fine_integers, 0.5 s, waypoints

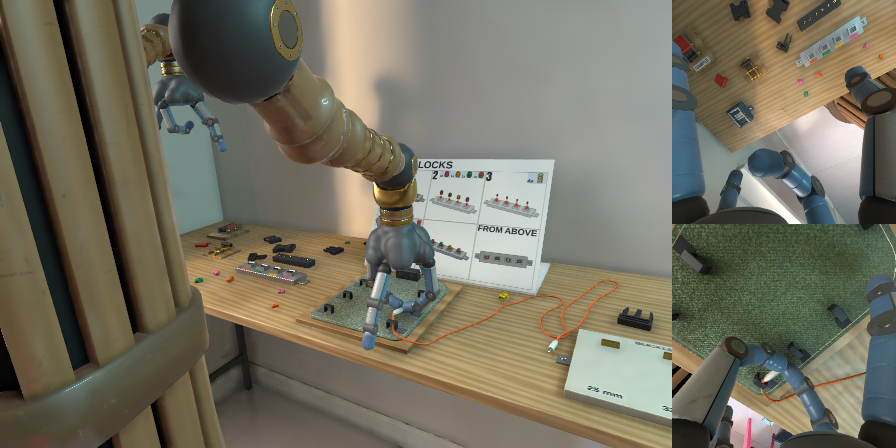R 400 -261 30, 6 -1 -100, -24 -97 0, 0, tips 0 -8 163, 131 0 169, 0 10 163, -131 0 169. L 578 341 344, 0 0 -100, 0 -100 0, 195, tips 0 110 179, 144 0 159, 0 -110 179, 26 0 114. Base. Camera -325 -431 419, 89 36 -27, 36 -93 -8
40020,-26107,2961,31115,-3850,917,0,0,-831,16264,13071,5,16932,-1,961,16347,-13062,-19,16857,57753,34121,34370,31406,1,-33,19540,0,10995,17877,14442,0,15908,-1,-10986,17877,2600,1,11386,0,0,0

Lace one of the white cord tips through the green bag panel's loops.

41390,-26441,3858,31106,-3847,709,0,0,-736,16232,13082,5,16923,5,463,15947,-13071,-19,16848,57746,34135,34369,31406,6,-17,19540,0,10978,17881,14639,0,15761,-1,-10987,17877,2606,1,11356,-1,13,3
